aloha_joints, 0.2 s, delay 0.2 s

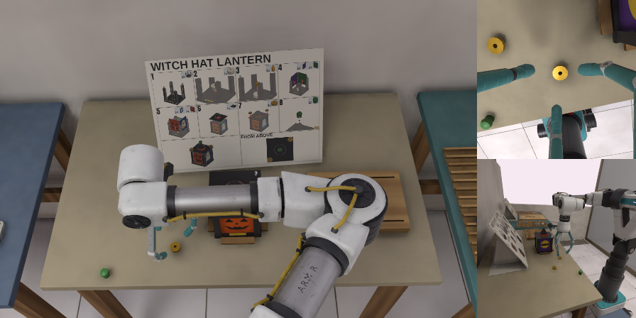R joints 88 39 -89 132 83 -91 -133, 450 -65 60, 0 0 -100, -69 -72 0, 64, tips 0 -38 199, 33 19 199, -33 20 200. Torso joints 284. Base. Camera 8 -271 1048, 55 4 -83, 1 -100 -4
[1.529, 0.686, -1.557, 2.304, 1.441, -1.594, -2.330, 0.37, 0.000, -0.038, 0.199, 0.033, 0.019, 0.199, -0.033, 0.020, 0.200, 0.284, 0.000, 0.000, 0.000]

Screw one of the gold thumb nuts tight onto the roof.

[1.513, 0.691, -1.569, 2.304, 1.418, -1.584, -2.334, 0.30, 0.000, -0.030, 0.199, 0.026, 0.015, 0.199, -0.026, 0.015, 0.200, 0.284, 0.000, 0.000, 0.000]
